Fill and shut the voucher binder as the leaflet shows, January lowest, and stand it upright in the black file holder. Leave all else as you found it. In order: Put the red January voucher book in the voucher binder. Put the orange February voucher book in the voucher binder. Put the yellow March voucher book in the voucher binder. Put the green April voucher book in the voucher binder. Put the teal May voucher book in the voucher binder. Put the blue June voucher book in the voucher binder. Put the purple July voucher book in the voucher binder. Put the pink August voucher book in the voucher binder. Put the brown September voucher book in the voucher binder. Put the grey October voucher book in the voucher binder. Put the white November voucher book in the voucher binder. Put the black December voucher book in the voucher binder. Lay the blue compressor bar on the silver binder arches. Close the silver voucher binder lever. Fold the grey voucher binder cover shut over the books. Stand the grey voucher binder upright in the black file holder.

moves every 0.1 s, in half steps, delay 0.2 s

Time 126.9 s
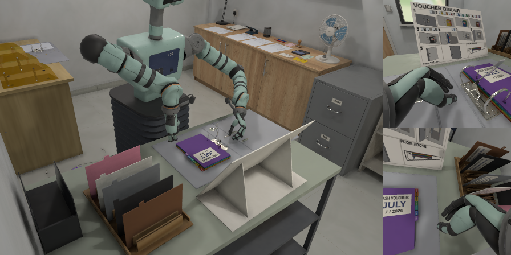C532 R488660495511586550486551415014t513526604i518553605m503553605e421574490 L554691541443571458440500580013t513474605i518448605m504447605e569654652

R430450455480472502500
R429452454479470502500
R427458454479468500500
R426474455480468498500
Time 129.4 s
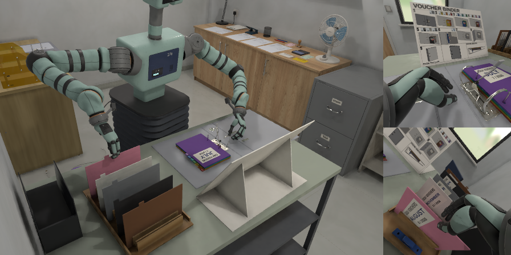C532 R436659459500600500564500423010t513528604i518550605m503550605e362598517 L554691541443571458440500580013t513474605i518448605m504447605e569653652

Rt499503500i500496500m500496500
Rt500503500i500496500m500496500
Rt500504500i500496500m500496500
Rt500503499i500499499m500500499
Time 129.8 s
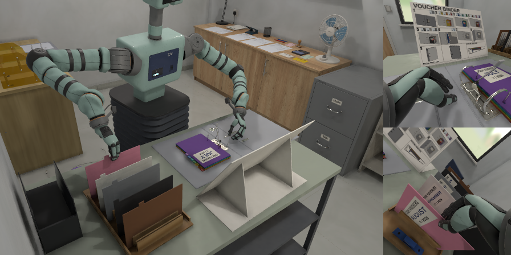C532 R436661459500600500563500422002t513531604i518546605m503546605e362596516 L554691541443571458440500580013t513474605i518448605m504447605e569653652

Rt501510496i499495497m500498498
Rt502517493i499491495m501496497
R499492502t502517492i499490495m501494497
R499470504t502516493i500489495
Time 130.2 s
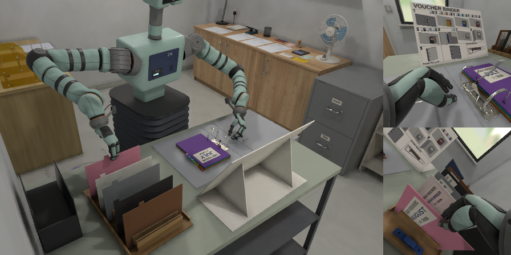C532 R436661459500600500563500422000t513533604i518544605m503545605e363596516 L554691541443571458440500580013t513474605i518448605m504447605e569653652

R499442504
R499416504t502515494i499490496
R501398503e496504505
R501392503
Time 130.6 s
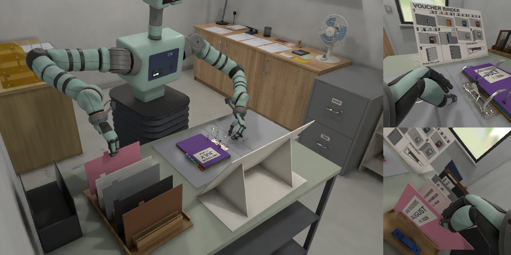C532 R436655459500600500563500422000t513534604i519544604m504544605e361596518 L554691541443571458440500580013t513474605i518448605m504447605e569653652

R499390502
R499390502
R503392503e514488481
R510406509505506504500e524482470
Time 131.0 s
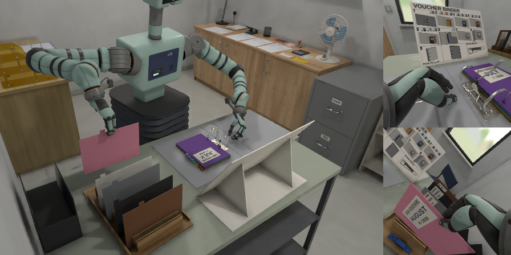C532 R436632459500600500563500422000t513534604i517544605m504544604e361595519 L554691541443571458440500580013t513474605i518448605m504447605e569653652

R517426514513516506500
R526462517520524509500
R535494522525530512500
R537508522527532515500
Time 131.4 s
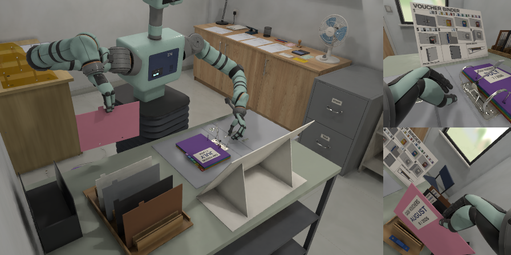C532 R438612460498600505558505419000t513534604i517544605m504544604e365591514 L554691541443571458440500580013t513474605i518448605m504447605e569653652

R537512522527532515500
R536512524525532512500
R538512527526532510500
R541516530528532505500
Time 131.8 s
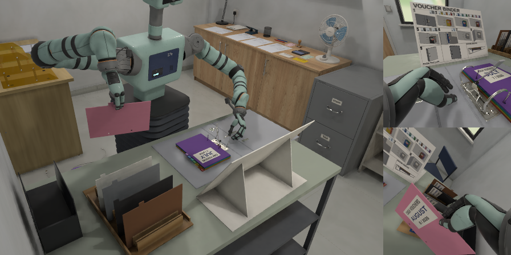C532 R446613465492596526536527411000t513534604i517544605m504544604e375585505 L554691541443571458440500580013t513474605i518448605m504447605e569654652

R544524533527534500500
R546526534526534498500
R547528536526534498500t500515494i500489495
R547528536527536496500
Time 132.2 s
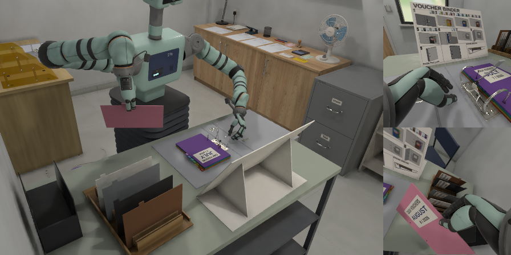C532 R455618472497588547512547413000t513534604i517544605m504544604e385583498 L554691541443571458440500580013t513474605i518448605m504447605e569654652

R547528536525536495500
R547528538525534495500e527494488
R547530538525534495500
R547530538525534495500
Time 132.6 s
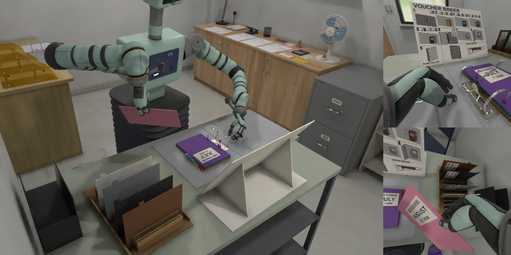C532 R468625481516575564488565425000t513534604i517544605m504544604e393582494 L554691541443571458440500580013t513474605i518448605m504447605e569653652

R547534538525534493500
R547540536526534490500
R547548538526534485500
R545554537523532480500
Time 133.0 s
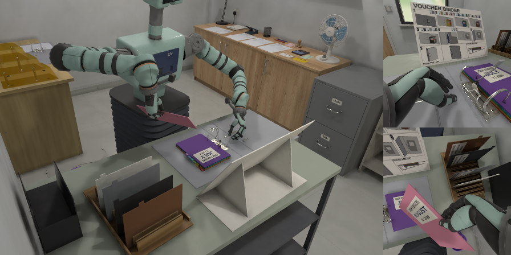C532 R478632489533563570475577442000t512534604i517544605m504544604e397583492 L554691541443571458440500580013t513474605i518448605m504447605e569653652

R542556539522532478500
R542558539522532478500
R545560537522530478500
R543562535521528479500
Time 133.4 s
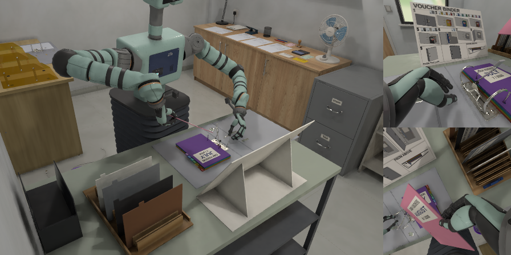C532 R490644497557544569473590465000t512534604i517543604m504544604e398587489 L554691541443571458440500580013t513474605i518448605m504447605e569653652

R538562533518526483500
R528560526510516488500
R517556518504508493500
R513548512t502516493i499491496
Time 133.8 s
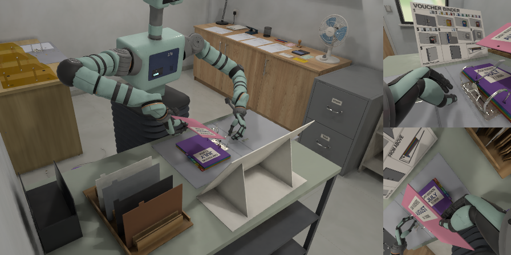C532 R501659505577523559481597487000t512533604i517543604m504544604e404597485 L554691541443571458440500580013t513474605i518448605m504447605e569653652

R508538509
R505520506e516504495
R501504503
R499498502
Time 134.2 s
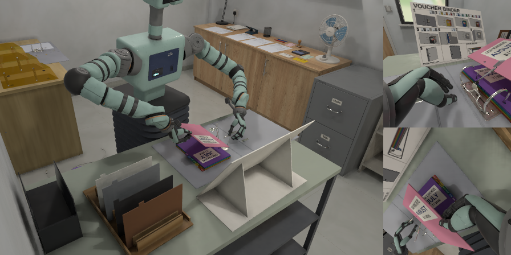C532 R504669507579520558483598488000t512534604i516544604m504544604e408601484 L554691541443571458440500580013t513474605i518448605m504447605e569653652

hold
hold
R503506505501502496500
R506516508504502493500
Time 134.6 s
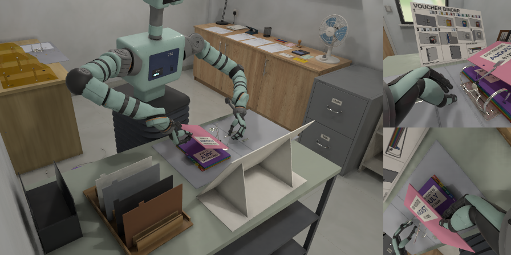C532 R504670507579521558483598488000t512534604i516544604m504544604e409600483 L554691541443571458440500580013t513474605i518448605m504447605e569653652

R506518508504502493500
R504516508504502493500
R502516507
R498516506
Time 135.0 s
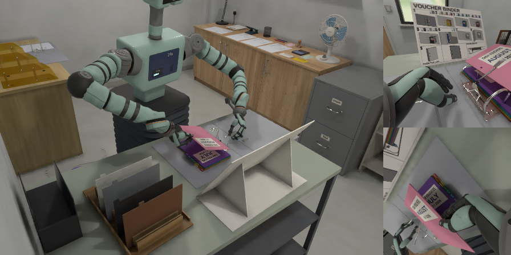C532 R505673508580516557487599491000t512534604i516544604m504544604e410604483 L554691541443571458440500580013t513474605i518448605m504447605e569653652

R499510502
R501502498
R500502500
R497504503
